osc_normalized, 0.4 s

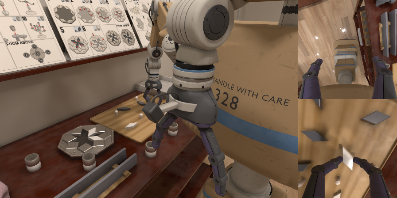R -151 -608 809, 0 0 -100, -48 88 0, 25, tips 0 -20 146, 0 22 146. L 283 -32 1032, 0 0 -100, 0 -100 0, 126, tips 0 75 146, 0 -74 147. Base. Camera 513 140 1276, -59 -70 -40, -77 64 1

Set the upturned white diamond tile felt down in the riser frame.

[0.352, 0.062, 0.139, -0.003, 0.005, -0.061, 0.84, 0.000, 0.000, 0.000, 0.000, 0.000, 0.000, 0.000, 0.001, 0.000, 0.000, 0.000, 0.000, -1.00, 0.000, 0.000, 0.000, 0.000, 0.000, 0.000, 0.000, 0.000, 0.000]
